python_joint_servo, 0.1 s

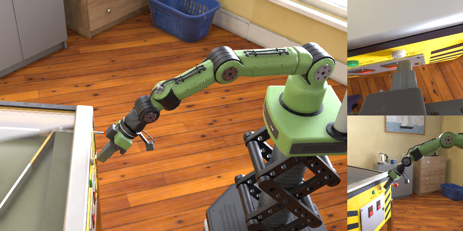R joints -15 75 -3 51 2 16 16, 695 147 856, 62 8 -78, 0 -99 -11, 0. Torso joints 230. Camera 627 1159 1875, -11 -76 -64, -99 10 6
arm.servo_j([-0.255, 1.311, -0.048, 0.886, 0.030, 0.271, 0.281])
arm.gripper.move(0.000)
torso.move(0.230)

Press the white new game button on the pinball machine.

arm.servo_j([-0.206, 1.177, -0.070, 1.085, -0.004, 0.235, 0.234])
arm.gripper.move(0.040)
